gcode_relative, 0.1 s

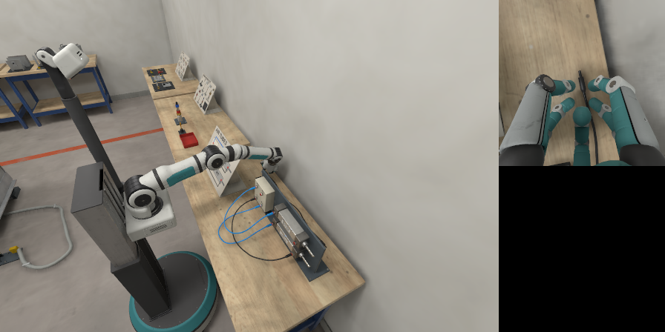R 818 170 48, 8 43 -90, 43 -83 -35, 32, tips 0 -31 146, 29 -10 147, 12 17 147, 12 -17 93, -20 -6 147. Base. Camera 197 -819 1090, 33 68 -65, 90 -43 1

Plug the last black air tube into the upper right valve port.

G91 G1 X0.0 Y0.0 Z0.0 A0.0 B0.0 C0.0 S30.8
M100 (thumb) 0.0 3.6 0.0
M100 (index) -3.5 1.6 -0.5
